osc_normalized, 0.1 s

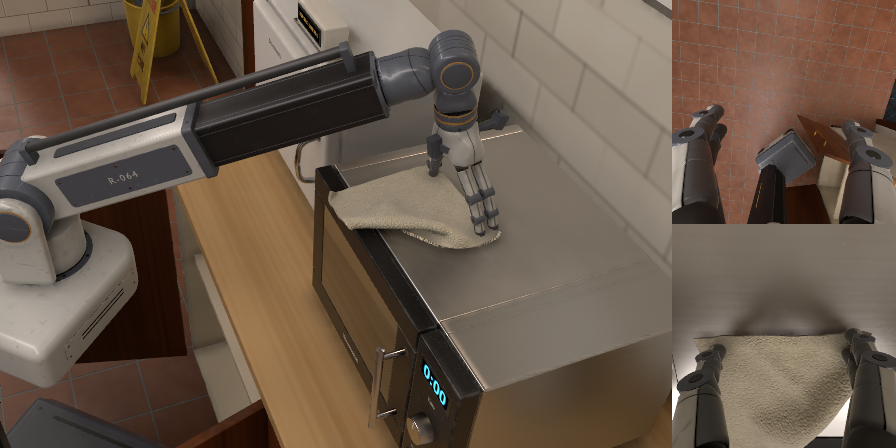R 316 -767 1208, 13 -13 -98, -66 -76 2, 126, tips 0 -75 145, 12 74 147, -12 74 147. L 439 635 1224, 13 15 -98, 76 -65 0, 126, tips 0 74 145, 12 -73 147, -12 -73 146. Camera -647 -933 1982, 70 27 -66, 39 -92 4

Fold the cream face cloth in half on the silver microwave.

[0.041, -0.029, -0.001, -0.016, -0.020, 0.007, -1.00, 0.000, 0.000, 0.000, 0.000, 0.000, 0.000, 0.000, 0.000, 0.000, 0.000, 0.000, 0.000, 0.000, 0.000, 0.000, -1.00, 0.000, 0.000, 0.000, 0.000, 0.000, 0.000, 0.000, 0.000, 0.000]
